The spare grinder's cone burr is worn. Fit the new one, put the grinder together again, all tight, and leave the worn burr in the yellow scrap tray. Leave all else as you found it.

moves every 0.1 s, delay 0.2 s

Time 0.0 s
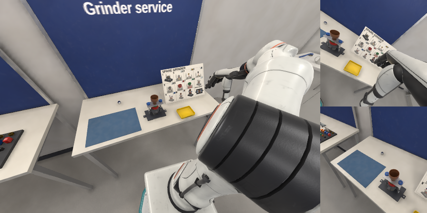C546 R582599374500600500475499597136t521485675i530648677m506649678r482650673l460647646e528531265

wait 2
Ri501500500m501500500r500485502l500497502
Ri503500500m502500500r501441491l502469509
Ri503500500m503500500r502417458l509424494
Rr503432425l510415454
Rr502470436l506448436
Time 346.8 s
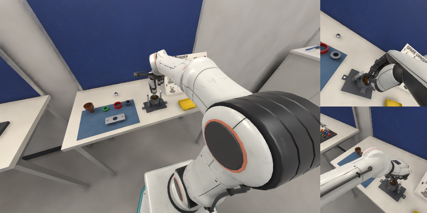C546 R488615396501600500478500598008t522551676i534579677m509582678r485561579l469559572e530532268

R501499500500484501500
R500499500500483501500
R500499500500483501500
R500499500500482501500
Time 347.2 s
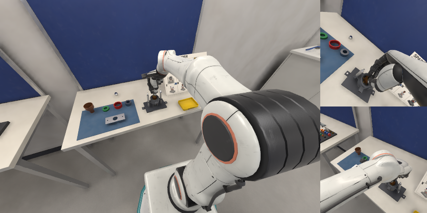C546 R489615396500600501455500589008t523551676i534579678m509582678r485561579l469559572e529532269

R499499500499480501500t500527490i497489496
R499499500499479501500
R499499500499478501500
R500499500499477501500
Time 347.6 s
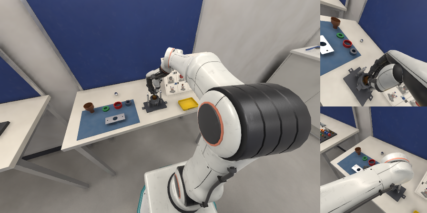C546 R489615396500600501431499572008t522551676i534579678m509582678r485561579l469559572e529532274

R500499500499475500500
R499500499499476500500
R499500499499481501500
R500500500499489501500
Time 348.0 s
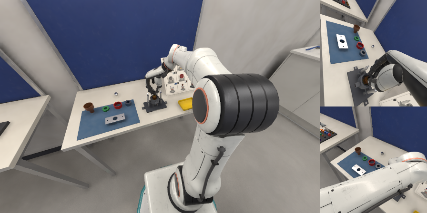C546 R489614396500600501410500543008t522551676i534579678m509582678r485561579l469559572e528533283

hold
R499499499499499500500t499526490m499488494
hold
hold
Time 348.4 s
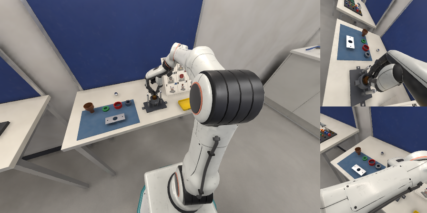C546 R489615396500600501405499530008t522551676i534579678m509582678r485561579l469559572e528534289

R499498500
R499497500
R499497499
R499497499
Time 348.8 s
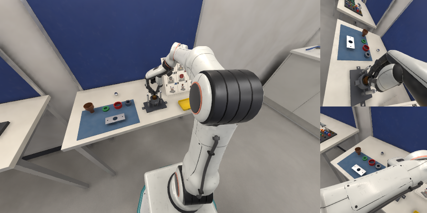C546 R489614396500600500405500530008t522551676i534579678m509582678r485561579l469559572e528534289

hold
R499498499
hold
hold
R499497499
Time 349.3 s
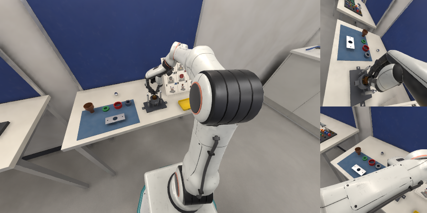C546 R489614396500600500405500530008t522551676i534579678m509582678r485561579l469559572e528534289

R499496500
R498495500
R498494499
R498493499
R500493499t499522492i498490496m499488494
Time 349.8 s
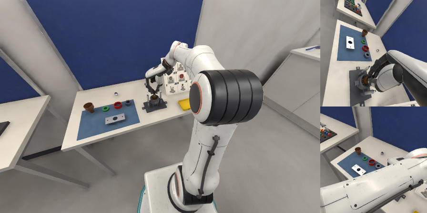C546 R489613396500600500405500530008t522551676i534579678m509582678r485561579l469559572e528534289

R501493499t498517494i498493497m500490495r500501499
R501493499m500490496
R500494498
R500494499
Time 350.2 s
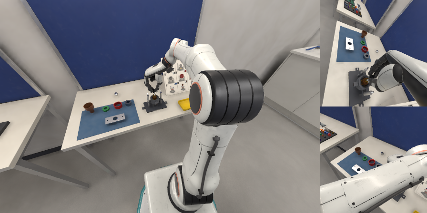C546 R488610396500600500405500530008t521551676i534579677m509583678r486561579l469559572e528534289

R501494499
R501493500
R501494500
R500495499t502517495m499489495
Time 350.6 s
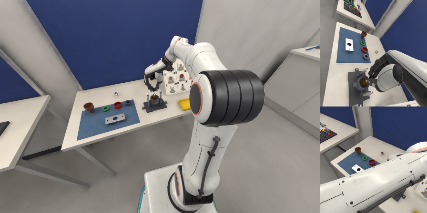C546 R488608396500600500405500530008t519552676i534579677m509583678r486561579l469559572e528534288

R500497499
R501497499
hold
hold
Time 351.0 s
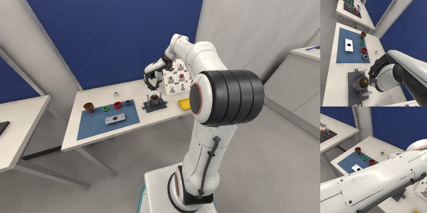C546 R488606396500600500405500530008t520552676i533579677m509583678r486561579l469559572e528534288

R500499499
hold
R499499499
R495496498500501500500
R490493496500502500500
R483493492500504500500
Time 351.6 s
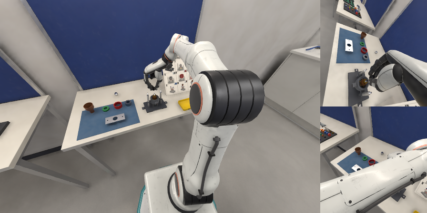C546 R488605396500600500405500530008t520552676i533579677m508583678r486561579l469559572e528534288

R477495489500505500500
R471498485500506500500t503518494m500488495
R469500483501507501500t503521493i498491497m500487494
R469503483501507501500t503524491i498490496m499486493
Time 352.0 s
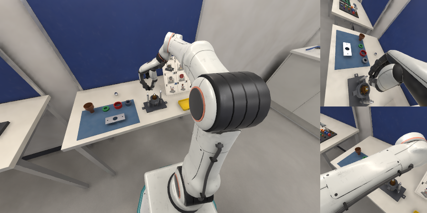C546 R479603393500600500407500536008t520552676i533579677m509583678r486561579l469559572e527534285

R469504484501507501500t502525491i498489496m499486493
R468505484500507500500
R468506484500507500500
R471512486501506501500
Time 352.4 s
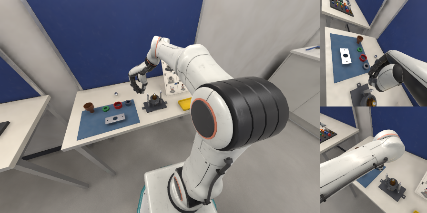C546 R466605386500600500411500546007t521552676i534579677m509582678r486561579l469559572e527532278

R474519487501506501500
R478524489501505501500
R481527491501503501500
R485531493500503501500
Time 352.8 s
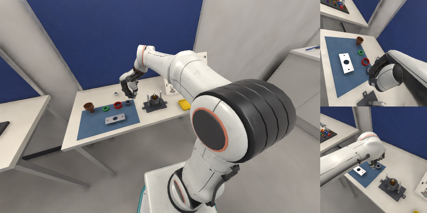C546 R454610381501600500416501554007t521552676i534578677m509582678r486561579l469559572e527532274

R489534495
R494536497500502501500
R498535498501501501500
R500532499
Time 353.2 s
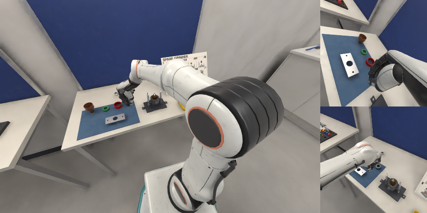C546 R446625378500600500418500557007t521552676i534578677m509582678r486561579l469559572e525532276

R501528500
R501520500
R502512500
R502505499t503522492i497491497
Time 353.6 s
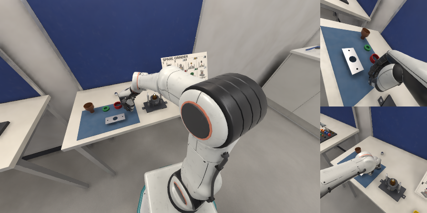C546 R446639378500600500419500558007t521552676i534578677m509582678r486561579l469559572e523533280

Rt502516495i498494498m499489495
hold
R501499500
hold
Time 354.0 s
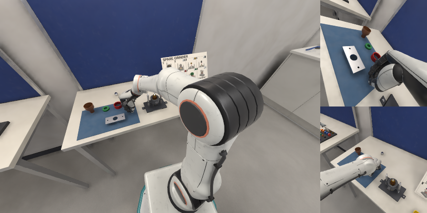C546 R446641377500600500419499558007t521552676i534579678m508582678r486561579l469559572e522533281

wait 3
R500500499
R500501500
R501502500
R501502500
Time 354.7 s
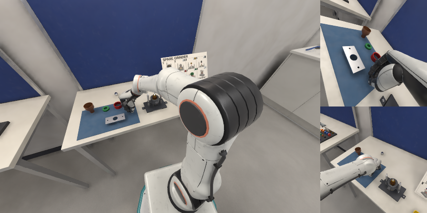C546 R446641377500600500419499558007t521552676i534579678m508582678r486561579l469559572e522533281

R501502499
R500502499
R500502500t501520493i498491497m500488494
R501503500t501522492i498490496m500487493
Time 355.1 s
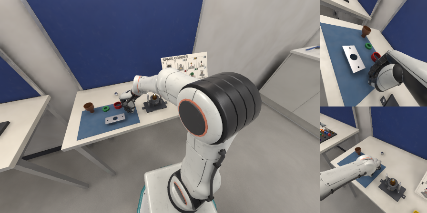C546 R446642378499600501419499558007t521552676i534579678m508582678r486561579l469559572e522533281

Rt501525491i498489496m500486493
hold
hold
Rt501513496i498495498m500493497
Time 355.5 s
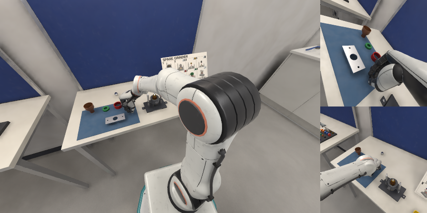C546 R446642378499600501419499558007t521552676i534578677m508582677r486561579l469559572e522533281

Rt500499500i499500500m499500500
Ri500501500m500501500
Rt500499500i500502500m500502500
hold
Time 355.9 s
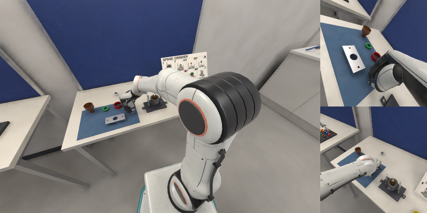C546 R446642378499600501419499558009t521550677i534579678m508582677r486561579l469559572e522533281

hold
Rt500495500i500506500m500505500r500499501l500499501
Rt500492500i500512500m500510500r500498506l501498505
Rt500491499m501510500r500498505l500498504
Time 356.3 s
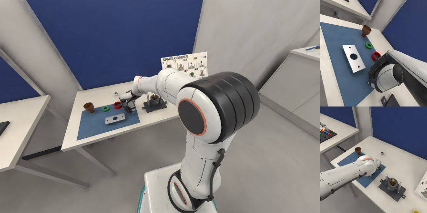C546 R446643378500600500419499558013t521549677i534581678m508584677r486561579l469559572e522533282

Rt500492500i500505501m501503501r500498509l501498508
Rr500500506l500499505
Rt500501500i500499500m500497500r500500505l500500504
Rt500503501r500500503l501500502
